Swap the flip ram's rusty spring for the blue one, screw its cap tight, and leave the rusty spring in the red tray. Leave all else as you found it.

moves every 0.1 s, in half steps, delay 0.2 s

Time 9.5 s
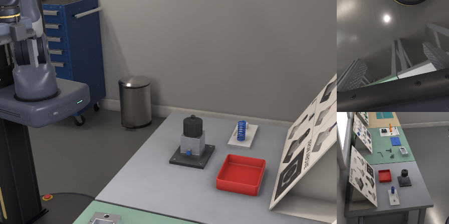C524 R403580496500600500551500586110e383500575

hold
B504500500
B515499500
B529497500
R505502496 B543496500
B551496500
B556496500
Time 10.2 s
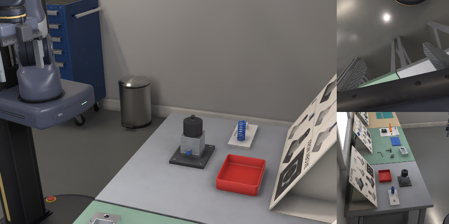C524 R410580491500600500551500586110e388500571

B557496501
B553496501
B546496500
B535497500
B521498500
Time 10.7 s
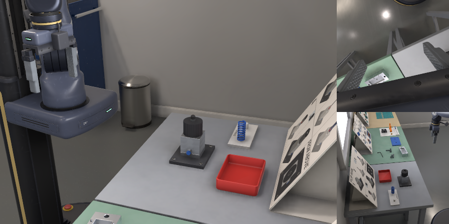C524 R433580475500600501551500586110e412500554

hold
hold
hold
hold
hold
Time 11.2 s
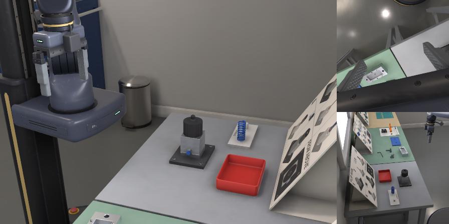C524 R440580469500600500551500586110e421500548

hold
R515502506500506500500
R535504514498512501500
R560508523498520501500
R576510531499526498500
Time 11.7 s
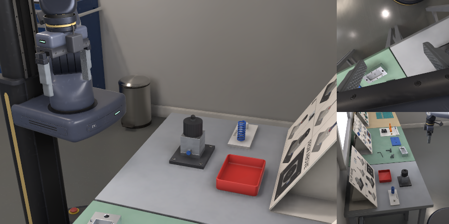C524 R443581470500600500554500584110e421500548

R586512535500530497500
R592512536502532499500
R595514536500532500500
R595514536499532498500
R593512537500532497500
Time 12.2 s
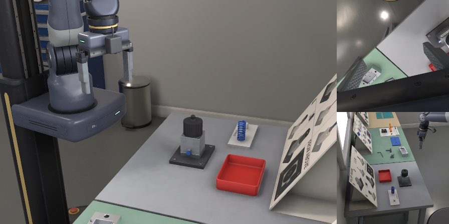C524 R463584478500600500572500570110e425500549

R592512536502532499500
R592514536502532499500
R592518536500532497500
R592522536499532498500
R588528534499532498500
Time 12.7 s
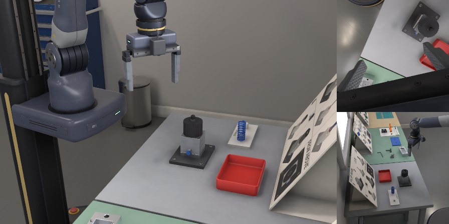C524 R491588489499600500591501542110e435502547

R578538531500532497500
R566546525502528499500
R541542514502520499500
R516534505500514497500
R502518503
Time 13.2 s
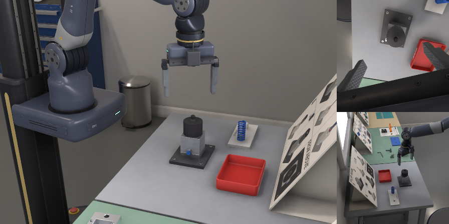C524 R513598497499600500599501514110e448507543

hold
R497498500500500500500
R497498500
R497502500500500500460
R497514502500500500460
R496530505500500500461
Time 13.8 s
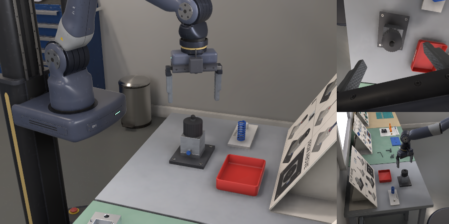C524 R514602498500600500600500510110e451509542

R498554507
R499570506500498500500
R500570503
R498560501
R497544500
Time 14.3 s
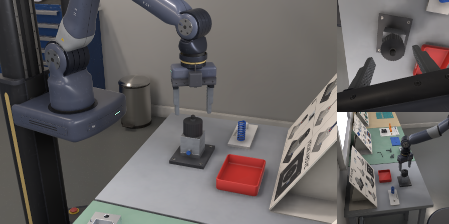C524 R514613499500600500599500510069e454511540

R497528500
R497512500
R498502501
hold
hold
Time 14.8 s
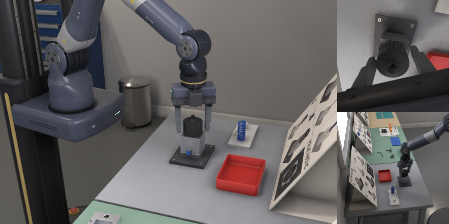C524 R514624499499600500599501510066e458514537

hold
hold
R497498500
hold
R497498500
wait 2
R498498501500500500460
R498498501499500498460
R497500500499500498460
R497500500500500500460
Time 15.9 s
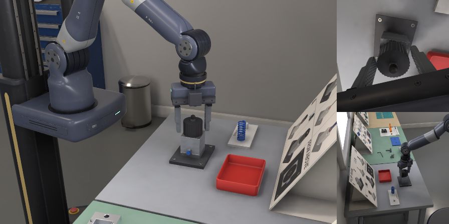C524 R514624499500600500599500510061e458514537

R497500500501500502490
R497500500501500502490
R497500500500478500490
R497498500500438500500
R497498500500408500500
R497496500498398501500
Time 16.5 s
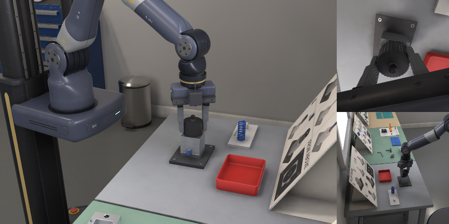C524 R514624499500600500599500512052e458514538

R497496500498398501500
R497496500498400501500
R497496500498402501500
R497494500498402501500
R497494500498400501500
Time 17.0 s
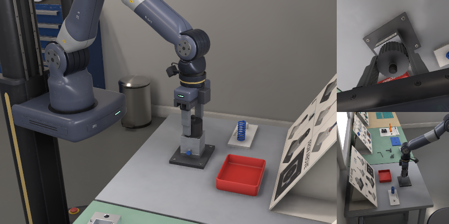C524 R514624499501600500555499583051e458514537

R497494500498400501500
R497494500498402501500
R497494500497400500500
R497494500497400500500
R497494500497400500500
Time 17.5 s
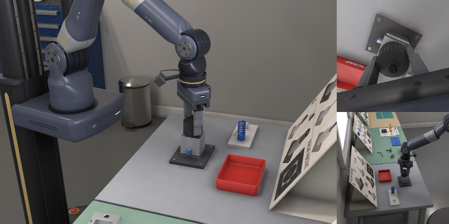C524 R514624499500600501456499590051e458514537

R497494500497402500500
R497494500497402500500
R497494500497402500500
R497494500499400498500
R497494500499400498500
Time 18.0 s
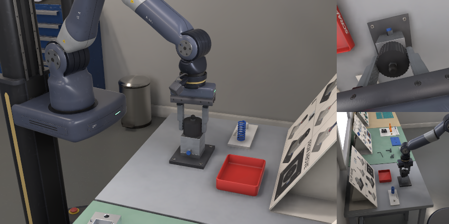C524 R514624499500600501401499517052e458514537

R497494500499402498500
R497494500499424498500
R497494500499464498500
hold
hold
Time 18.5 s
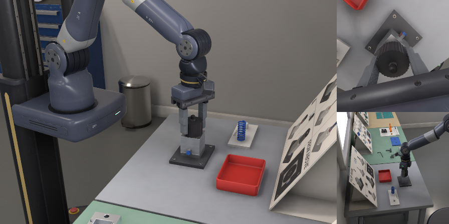C524 R514624499499600500424500435051e458514537

R497498500500500500500
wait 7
R497498500500502500511
R497498500499510498500
R497498500499526498500
R498498501500560500500
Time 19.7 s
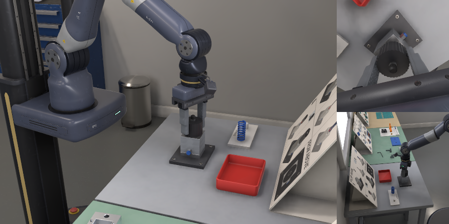C524 R514623499499600500427500432055e458514537

R498500501500590500500
R498502501499604498500
R498502501499608498500
R498500501502608499500
R498500501502606499500
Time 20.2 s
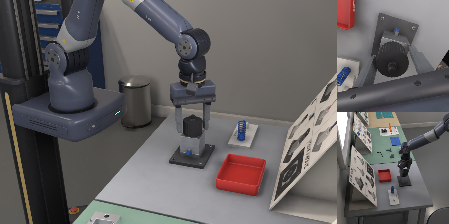C524 R514624499500600500401500488063e458514538

R497498500500608500500
R497498500500606500500
R500498500502606499500
R500500500502606499500
R497500500500608500500
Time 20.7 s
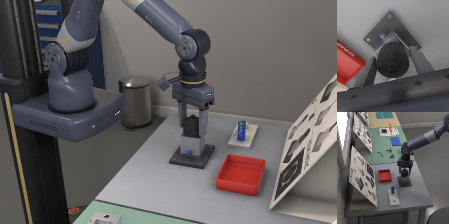C524 R513624499500600500439500579063e458514538

R497498500500608500500
R498498501500608500500
R498498501499608498500
R498498501499606498500
R498498501502608499500
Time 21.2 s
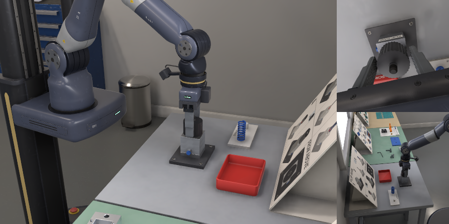C524 R514624499500600500526500596063e458514537

R499500498502608499500
R499500498500606500500
R498498501500608500500
R498498501499608498500
R497498500499608498500
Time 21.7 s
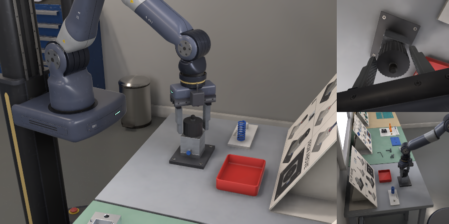C524 R514624499500600500596500528063e458514537

R498500501502606499500
R498500501502606499500
R499498498500608500500
R499498498499606498500
R498498501499600498500
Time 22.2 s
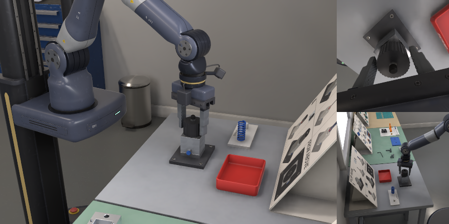C524 R514624499500600500566500425063e458514537

R498498501500562500500
R498500501500522500500
hold
hold
R497498500500498500460
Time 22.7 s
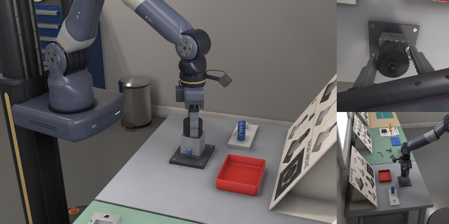C524 R514624499500600500503500400063e458514537

R497498500500498500460
R497498500500500500460
R498498501500500500460
R500498500500494500490
R500498500500458500490
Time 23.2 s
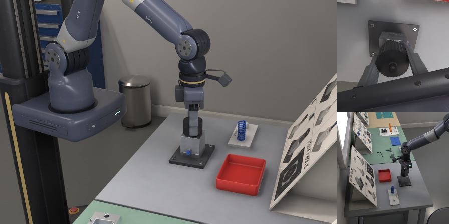C524 R514624499500600500504500400050e458514537

R500496500500418500490
R498496501500400500500
R498494501500398500500
R498494501500400500500
R498492501500400500500
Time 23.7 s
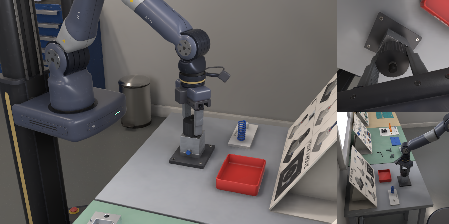C524 R514624499500600500553500415050e458514538

R498492501498398501500
R498492501498398501500
R497492500498400501500
R497492500498398501500
R497492500498398501500
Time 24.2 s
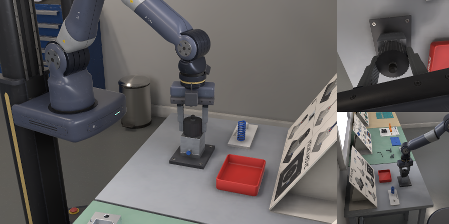C524 R514624499500600500600500495050e458514537

R497492500498398501500
R497492500498398501500
R497492500498400501500
R497492500497398500500
R497492500497396500500
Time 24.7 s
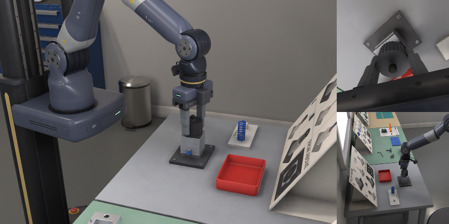C524 R514624499500600501561499579050e458514537

R497492500497398500500
R497492500497398500500
R497492500497398500500
R497492500497398500500
R496492498497398500500
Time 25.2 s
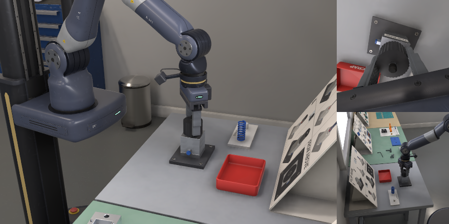C524 R514624499500600501469499595050e458514537

R496492498497400500500
R496492498499400498500
R496492498499398498500
R499492498499398498500
R499492498499398498500
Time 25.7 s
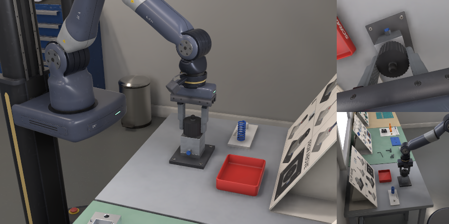C524 R514624499499600501407499538050e458514537

R499492498499398498500
R499492498499406498500
R499492498499442498500
R499492498499480498500
hold
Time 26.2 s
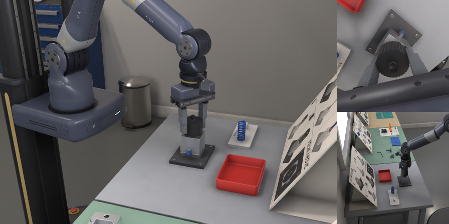C524 R514623499499600500416500445050e458514538

hold
R497498500500500500500
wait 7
R497498500500502500512
R499496498499510498500
R499496498499526498500
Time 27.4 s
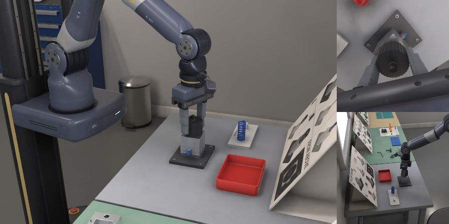C524 R514623499499600500427500432050e458514537

R498498501500560500500
R498500501502590499500
R498500501502604499500
R497500500500606500500
R498500501500606500500
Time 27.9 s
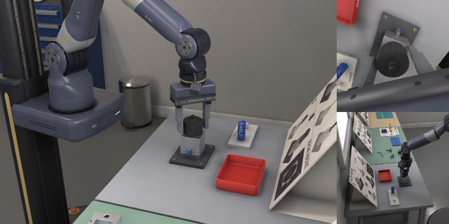C524 R514623499500600500405500469062e458514538

R498500501500608500500
R500500500500608500500
R500500500500608500500
R497498500500608500500
R497498500499606498500
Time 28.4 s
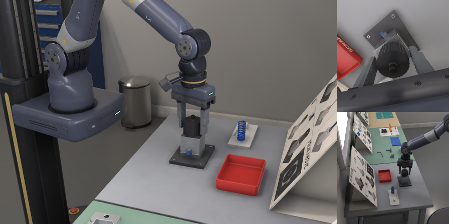C524 R514624499500600500431500572062e458514537

R497498500499606498500
R498498501502606499500
R498498501502608499500
R498500501500606500500
R498500501500606500500
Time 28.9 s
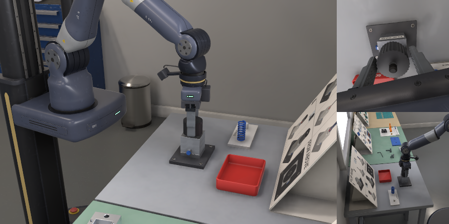C524 R514623499500600500516500599062e458514538

R499498498502608499500
R499498498502610499500
R498498501500608500500
R498498501499606498500
R498498501499606498500
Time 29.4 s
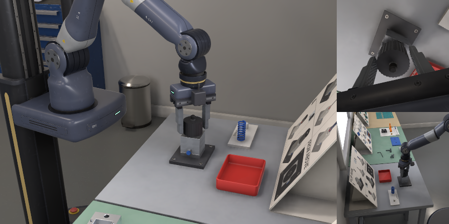C524 R514623499500600500596500528062e458514537

R497500500500608500500
R497500500502608499500
R499498498502608499500
R498498501500608500500
R498500501500606500500
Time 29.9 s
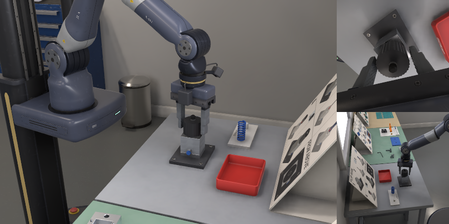C524 R514623499500600500573500432062e458514537

R498498501499600498500
R499498498499562498500
R498498501500522500500
R498500501
hold
